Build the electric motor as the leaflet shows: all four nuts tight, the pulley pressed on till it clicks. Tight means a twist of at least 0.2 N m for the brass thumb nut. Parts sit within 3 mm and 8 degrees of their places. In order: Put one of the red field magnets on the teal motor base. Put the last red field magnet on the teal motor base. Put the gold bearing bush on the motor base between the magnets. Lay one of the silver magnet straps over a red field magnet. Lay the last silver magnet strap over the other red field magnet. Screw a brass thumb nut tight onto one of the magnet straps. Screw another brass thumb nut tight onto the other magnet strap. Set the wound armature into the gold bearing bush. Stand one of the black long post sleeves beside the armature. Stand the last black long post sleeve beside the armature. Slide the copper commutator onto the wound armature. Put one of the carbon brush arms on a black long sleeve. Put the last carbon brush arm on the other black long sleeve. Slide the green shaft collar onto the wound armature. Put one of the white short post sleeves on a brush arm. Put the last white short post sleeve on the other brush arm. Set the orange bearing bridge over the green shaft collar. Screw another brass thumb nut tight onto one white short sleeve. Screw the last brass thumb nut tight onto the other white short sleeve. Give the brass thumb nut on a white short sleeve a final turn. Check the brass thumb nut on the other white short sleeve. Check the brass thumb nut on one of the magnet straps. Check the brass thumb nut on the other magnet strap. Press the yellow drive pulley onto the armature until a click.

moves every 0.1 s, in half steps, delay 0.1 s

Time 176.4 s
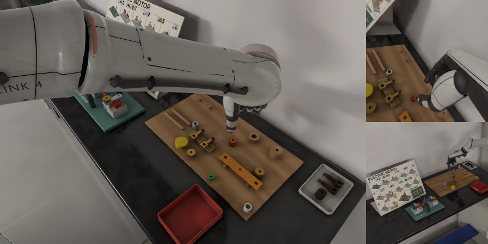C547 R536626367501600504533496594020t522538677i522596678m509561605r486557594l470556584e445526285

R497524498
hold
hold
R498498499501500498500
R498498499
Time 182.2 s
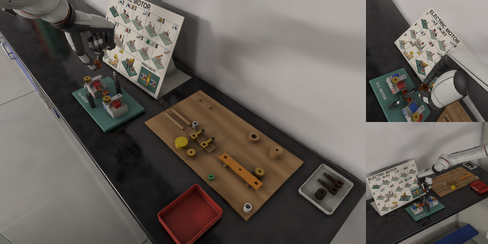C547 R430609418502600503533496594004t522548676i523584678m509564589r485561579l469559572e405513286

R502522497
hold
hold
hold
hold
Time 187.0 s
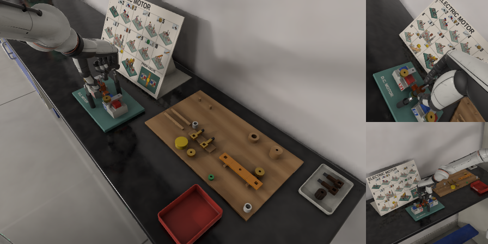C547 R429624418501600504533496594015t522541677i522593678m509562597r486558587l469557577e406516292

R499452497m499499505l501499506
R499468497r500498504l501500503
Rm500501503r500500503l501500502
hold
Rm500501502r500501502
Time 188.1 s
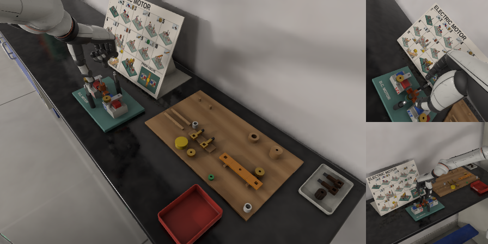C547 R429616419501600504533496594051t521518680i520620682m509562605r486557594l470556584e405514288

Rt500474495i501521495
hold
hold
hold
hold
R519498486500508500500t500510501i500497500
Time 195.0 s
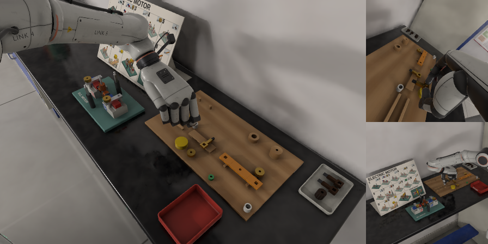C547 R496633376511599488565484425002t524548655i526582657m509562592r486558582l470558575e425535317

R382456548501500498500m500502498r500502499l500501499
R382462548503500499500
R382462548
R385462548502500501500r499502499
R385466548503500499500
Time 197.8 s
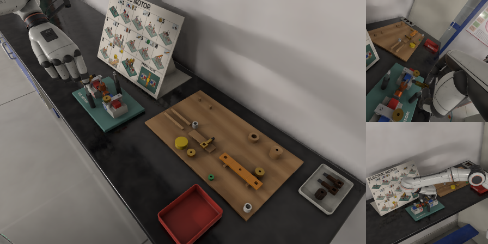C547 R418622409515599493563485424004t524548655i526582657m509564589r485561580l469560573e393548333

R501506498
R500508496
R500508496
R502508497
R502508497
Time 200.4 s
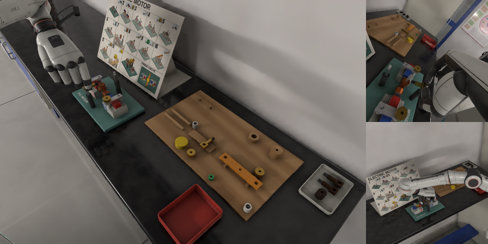C547 R418627409510599488560484421003t525549654i527582657m509564589r485561580l469560573e394554337

hold
hold
hold
R499488494506500494500
R499478494513500487500
R497474493515500484500
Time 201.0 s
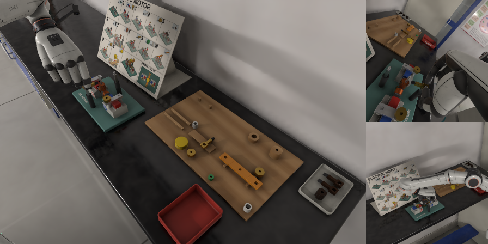C547 R418626409512599489560484421003t525549654i527582657m509564589r485561580l469560573e394553336

R497478493513502487500
R499486494507502493500
R500494496502500497500
hold
hold
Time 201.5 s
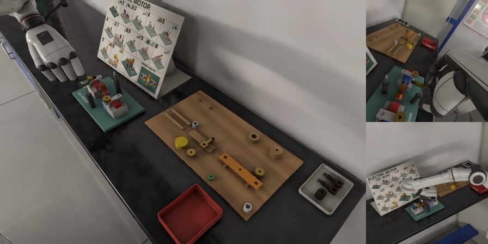C547 R418622409521598498558486420003t525549654i527582657m509564589r485561580l469560573e392546332

hold
R501500498501500498500
R499504497503498499500
R500506496503498499500
R500506496
R501508498
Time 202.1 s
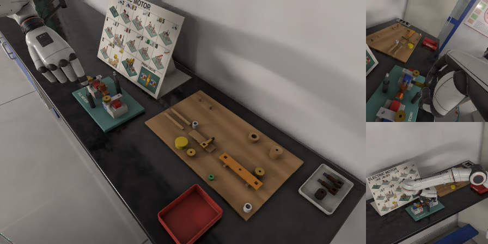C547 R418623409522598500558487420003t525549654i527582657m509564589r485561580l469560573e392546331

R501508498
R502508497
R500508496
R500506496
R499504497
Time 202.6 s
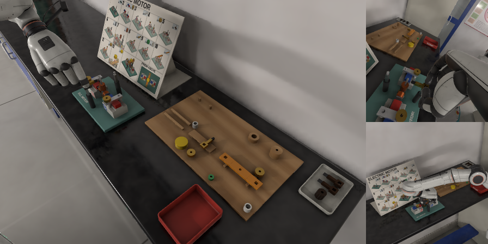C547 R418626409522598500558487420003t525549654i527582657m509564589r485561580l469560573e392546332

R501502498
R502502497
R502504497499500502500t503514493
R502506497497500505500
R502508497497500505500
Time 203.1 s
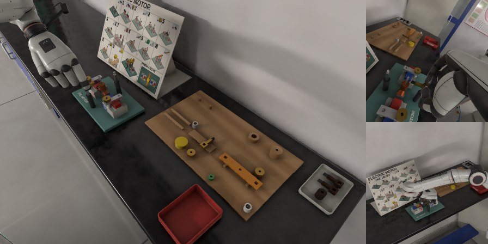C547 R418627409522598499559486420003t525549654i527582657m509564589r485561580l469560573e392547332

R502506497498500503500
R500508496
R500510496499500502500
R502510497
R502508497
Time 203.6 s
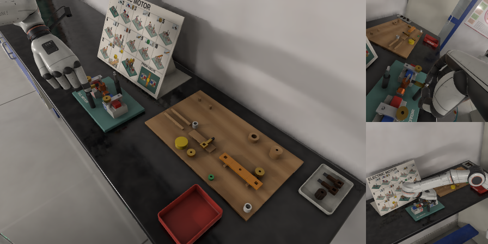C547 R418630409519598497559486420003t526548654i527582657m509564589r485561580l469560573e392548333

R502508497
R500508496
R500508496
R502508497
R502510497
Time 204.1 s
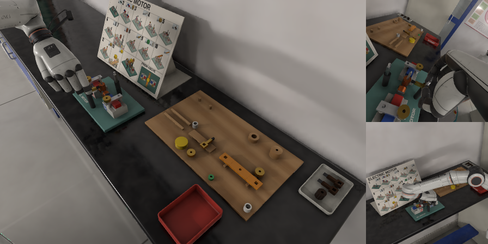C547 R418633409519598497559486421003t526548654i527582657m509564589r485561580l469560573e392549334

R502508497
R500504496
hold
hold
R502500497t502511495i501490495
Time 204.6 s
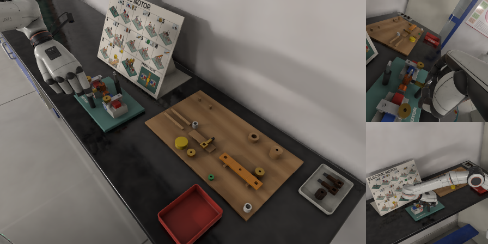C547 R418634409519598497559486420003t526549654i527582657m509564589r485561580l469560573e392550334

Rt501504498i500496498
Rt500499500i500501500
Rt500498500
Rt500498500i500503500
Rt500497500i500503500
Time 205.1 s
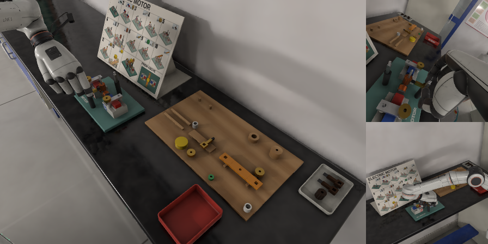C547 R418635409519598497559486420005t526547654i527582657m509564589r485561580l469560573e392550334

R499498497t500494500i499508500m500499503r500499502l500499502
R499494497t499493500i498509500m500499508r500500505l500500504
R499474497t499496501m500499508r500498505l500498505
R502452497m500500509r500497509l501497508
R510432492m500499508l502496505
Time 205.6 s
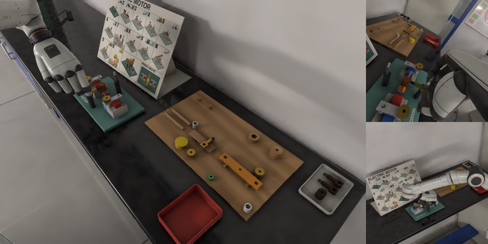C547 R418631409519598497559486421017t525540655i525593657m509563597r486560585l468558577e392549334

R523426486m500499507r500501505l501499503
R553434472499498502500r500500503l501500502
R583456458498498503500r500500503l501500503
R607476447498500503500m500500501l501500502
R617490442498500503500l500500502
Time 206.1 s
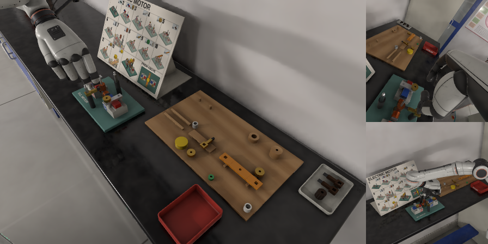C547 R431616402517599497560488421016t525540655i525593657m509562605r486558593l470556584e397539326

R622500438497498505500
R621506440498498506500
R621508440500498504500
R621508440498498503500
R621508440498498503500
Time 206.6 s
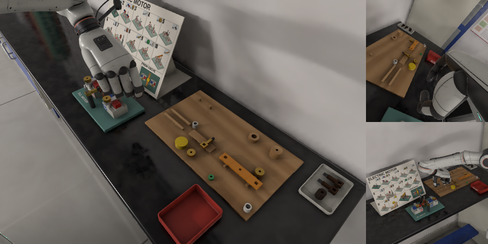C547 R464617387511599496563490423016t525540655i525593657m509562605r486558593l469556585e410529315

R620508441498498503500
R622510438498498503500
R621512440498498503500
R616520444499498502500
R613532446499498502500
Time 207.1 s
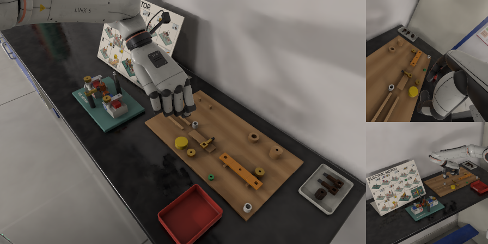C547 R496621371505600495565493424016t525540655i525593657m509562605r486558593l469556585e422527308

R591548454
R565560468500500500500
R536558480
R513546491
R498524499
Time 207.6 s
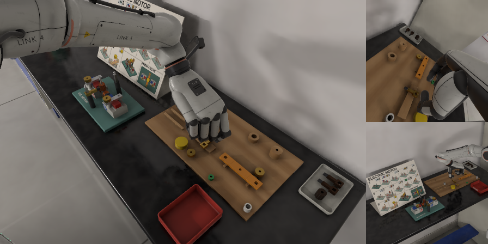C547 R515634362503600494565494424016t525540655i525593657m509562605r486558593l469556585e433532309

hold
R500498500
hold
R499502497
R498514499
R498528499
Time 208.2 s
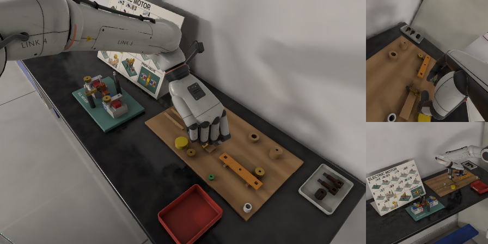C547 R515637362504600494565493424016t525540655i525593657m509562605r486558593l469556585e433532309

R498542499
R498548499
R498540499
R498528499
R498512499
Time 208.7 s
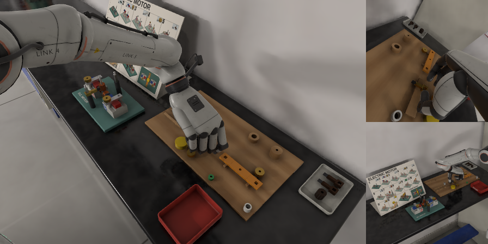C547 R514647362504600494565493424016t525540655i525593657m509562605r486558593l469556585e435536313

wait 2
R499500497
Rt500502500i500497500
R499500497500498500500t500505500i500494500
hold
Ri501494500
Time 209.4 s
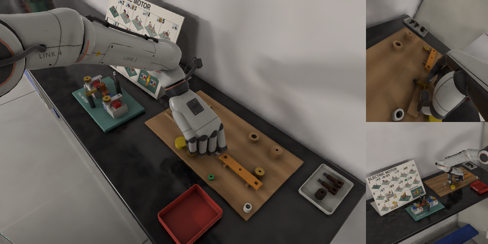C547 R514649363504600495566493425013t525542655i525591657m509562605r486558593l469556585e435536313

R498498499500502500500i501494500
Rt500501500i501494500
Rt500503500i501494500
Rt499500500i500499499
Rt500504498i500495497m500500499r500500499l501500498
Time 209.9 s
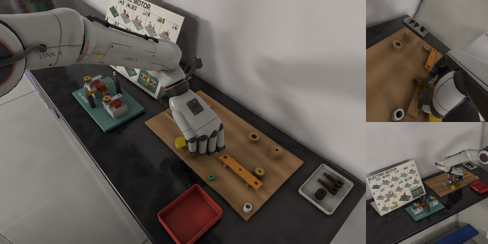C547 R514649363504600494565493424005t525546655i526582658m509562605r486558593l469556585e436536313

Rt501510495i502490494m500500495r500500496l501500496
Rt502515493i503486492
Rm500500495r500500496l501501496
Rt502515494i502486493m500500495r500500496l501501496
Rr500501496
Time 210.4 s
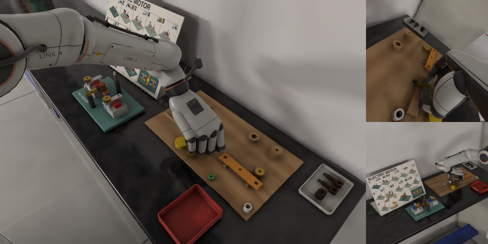C547 R514649363504600494565493424003t524547654i527581656m509562600r486557589l470556581e436537313

Rm500500496r500501496l500501497
Rm500500496r500501496l500501497
hold
Rm500500496r500501496l500501497
hold
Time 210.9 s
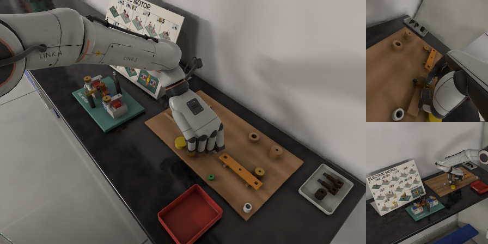C547 R514649363504600494565493424003t524547654i526581657m509562593r486558583l470558575e436536313

Rm500501497r499501497l500501497
hold
Rm500502498r499502499
hold
R498488499501496498500
R496468500501490498500
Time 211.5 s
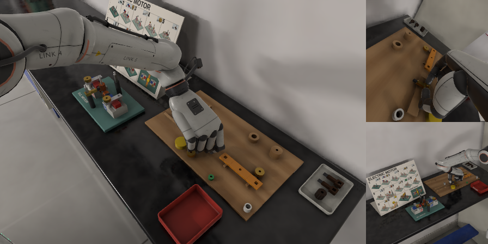C547 R514649363504600494565493424004t524547654i526581657m509564589r485560580l469559572e436536313

R485448509500478500500
R471434524500462500500
R457436534501450498500
R450448537501446498500
R449460539502446501500
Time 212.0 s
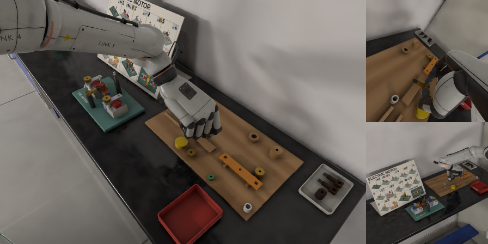C547 R509636368506600496583493445004t525547655i526581657m509564589r485561580l469559572e427526305

R452470538502446501500
R452474538503444499500
R456476536504446500500
R456478536503444502500
R457480534503444502500
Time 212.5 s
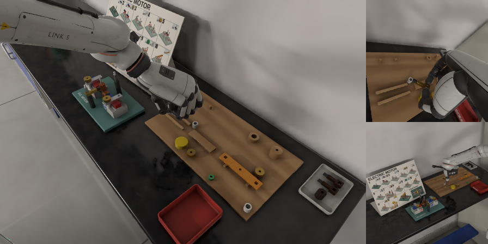C547 R495628379507600500600493494004t525547655i526581657m509564589r485561580l469559572e417518293

R457482534503444502500
R461482532503446502500
R462484530503448502500
R464486527502450504500
R468486527502454504500
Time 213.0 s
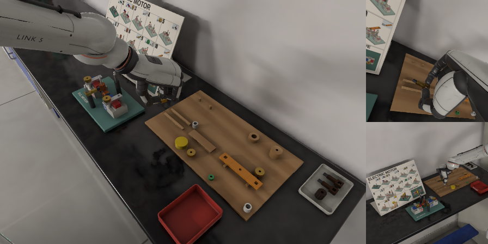C547 R484624389505600504589494545004t525547655i526581657m509564589r485561580l469559572e412514284

R471486524504456505500
R474488522504460505500
R475488520502464504500
R475490520502468504500
R477490518502468504500
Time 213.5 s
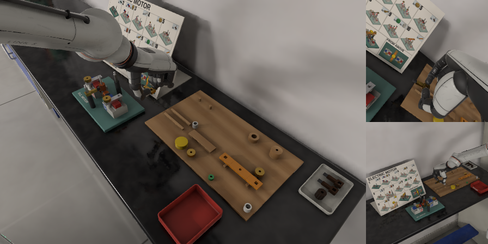C547 R475621395502600505565495576004t525547655i526581657m509564589r485561580l469559572e412513282

R478490519502468504500
R477488521502466504500
R474488522502464504500
R472486525502462504500
R468486527502458504500
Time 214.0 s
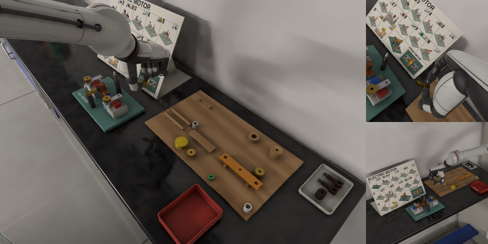C547 R469618401499600506537495593004t525547655i526581657m509564589r485561580l469559572e414514283

R464484531502454504500
R461482535501450506500
R456482539501446506500
R453484541501444506500
R449484543500444507500
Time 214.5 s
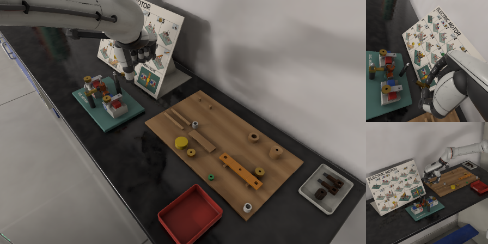C547 R459614410496600504494496600004t525547655i526581657m509564589r485561580l469559572e418517291

R446488548500446507500
R441494552500444504500
R442510551500448504500
R449530543500456504500
R465544530500470504500
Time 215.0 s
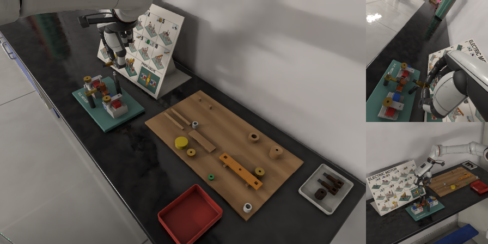C547 R443613424494600500445497583004t525547655i526581657m509564589r485561580l469559572e425528309

R483546513
R497532501
R501512498
R501500498502500501500
R499498497
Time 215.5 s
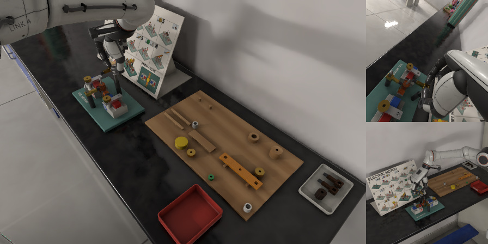C547 R439622428492600498434496575004t525547655i526581657m509564589r485561580l469559572e427535316

hold
R503498499501502503500
R506500502500504504500
R506502502
R503504499
R502504497
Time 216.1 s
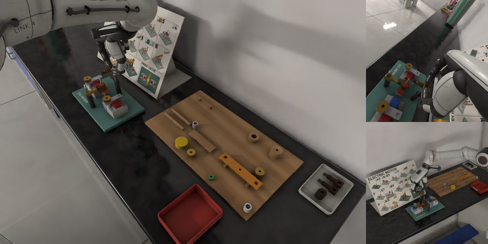C547 R439623429490599498436495576004t525547655i526581657m509564589r485561580l469559572e427536317

R502506497
R501506498
R499508497
R499508497
R499508497
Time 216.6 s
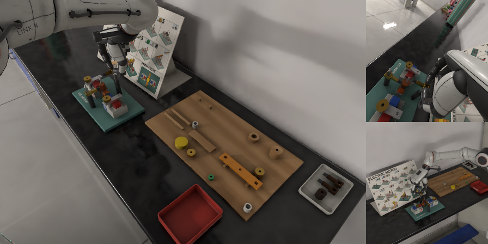C547 R439625429490599499436495576004t525547655i526581657m509564589r485561580l469559572e428536317

R499506497
R499506497
R501504498
R501504498
R501506498
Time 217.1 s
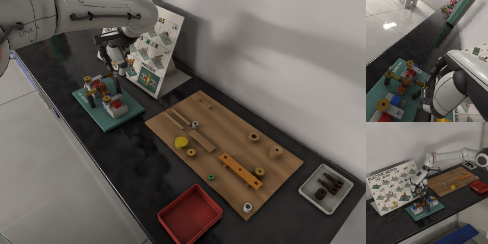C547 R439627429490599499436495576004t525547655i526581657m509564589r485561580l469559572e428537318

R499506497504500498500
R498506496505500496500
R499506497503500495500
R499508497502500497500
R499508497
